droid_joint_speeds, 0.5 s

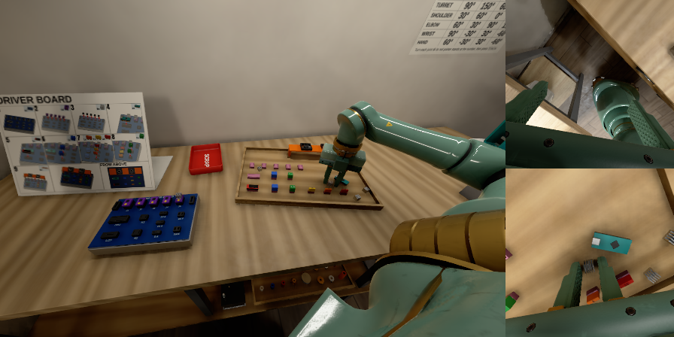R joints 134 106 -117 120 -136 119 38, 339 -499 26, 0 0 -100, -88 -47 0, 23. L joints 146 64 -108 103 164 -136 91, 451 359 237, 0 0 -100, 0 -100 0, 110. Torso joints 229. Base. Head -38 40. Camera 182 -52 412, 61 -47 -64, -61 -79 0

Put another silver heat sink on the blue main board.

[0.00, 0.00, 0.01, 0.00, 0.00, 0.01, 0.00, 1.00, 0.00, 0.00, 0.00, 0.00, 0.00, 0.00, 0.00, 0.00, 0.000, 0.000, 0.000, 0.000, 0.00, 0.00]
